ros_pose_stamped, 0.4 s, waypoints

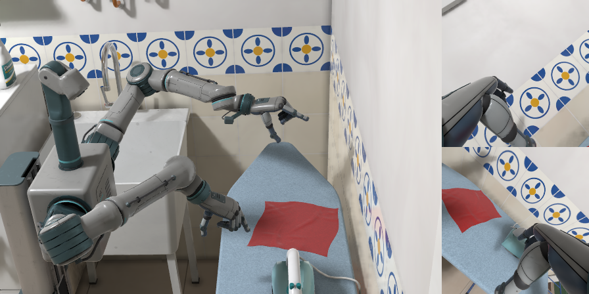R 480 -138 1061, 0 0 -100, 100 9 0, 65, tips 15 -10 122, 16 103 119, 6 36 87, -9 32 78, -18 32 71. L 659 190 1184, 64 -14 -75, -74 15 -66, 65, tips 15 10 122, 16 -103 119, 7 -36 87, -9 -31 79, -18 -32 71. Camera 621 -1488 2081, -9 87 -49, 100 7 -6
right_pose: {position: {x: 0.4798, y: -0.1376, z: 1.0608}, orientation: {x: 0.674, y: 0.739, z: -0.001, w: 0.000}}
right_gripper: {position: 0.0648}
right_thumb: {thumb_x: 0.0149, thumb_y: -0.0100, thumb_z: 0.1220}
right_index: {index_x: 0.0157, index_y: 0.1032, index_z: 0.1186}
right_middle: {middle_x: 0.0065, middle_y: 0.0364, middle_z: 0.0867}
right_ring: {ring_x: -0.0087, ring_y: 0.0316, ring_z: 0.0785}
right_little: {little_x: -0.0183, little_y: 0.0320, little_z: 0.0705}
left_pose: {position: {x: 0.6587, y: 0.1899, z: 1.1839}, orientation: {x: -0.591, y: 0.726, z: -0.275, w: 0.219}}
left_gripper: {position: 0.0648}
left_thumb: {thumb_x: 0.0149, thumb_y: 0.0100, thumb_z: 0.1220}
left_index: {index_x: 0.0156, index_y: -0.1033, index_z: 0.1186}
left_middle: {middle_x: 0.0065, middle_y: -0.0363, middle_z: 0.0867}
left_ring: {ring_x: -0.0087, ring_y: -0.0315, ring_z: 0.0785}
left_little: {little_x: -0.0184, little_y: -0.0320, little_z: 0.0707}

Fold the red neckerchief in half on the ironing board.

right_pose: {position: {x: 0.4797, y: -0.1378, z: 1.0611}, orientation: {x: 0.674, y: 0.739, z: 0.000, w: 0.000}}
right_gripper: {position: 0.0651}
right_thumb: {thumb_x: 0.0148, thumb_y: -0.0097, thumb_z: 0.1220}
right_index: {index_x: 0.0159, index_y: 0.1034, index_z: 0.1190}
right_middle: {middle_x: 0.0065, middle_y: 0.0363, middle_z: 0.0866}
right_ring: {ring_x: -0.0089, ring_y: 0.0316, ring_z: 0.0785}
right_little: {little_x: -0.0178, little_y: 0.0320, little_z: 0.0706}
left_pose: {position: {x: 0.6816, y: 0.1518, z: 1.1782}, orientation: {x: -0.443, y: 0.805, z: -0.314, w: 0.239}}
left_gripper: {position: 0.0650}
left_thumb: {thumb_x: 0.0150, thumb_y: 0.0098, thumb_z: 0.1220}
left_index: {index_x: 0.0159, index_y: -0.1034, index_z: 0.1190}
left_middle: {middle_x: 0.0066, middle_y: -0.0362, middle_z: 0.0866}
left_ring: {ring_x: -0.0088, ring_y: -0.0310, ring_z: 0.0776}
left_little: {little_x: -0.0177, little_y: -0.0322, little_z: 0.0707}
